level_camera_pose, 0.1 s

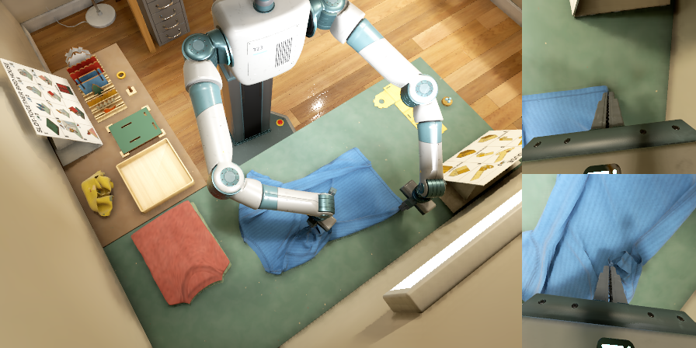R 217 1382 314, 0 100 0, 74 0 -68, 3. L 608 1424 392, 0 100 0, 59 0 -81, 2. Base. Camera 1452, 1 94 35, 100 -1 0
R554846328500600500574500432003 L652856348500600500559500419002 B500500500

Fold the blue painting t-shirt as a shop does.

R553836323501600499570499429000 L653853350500600500559500419000
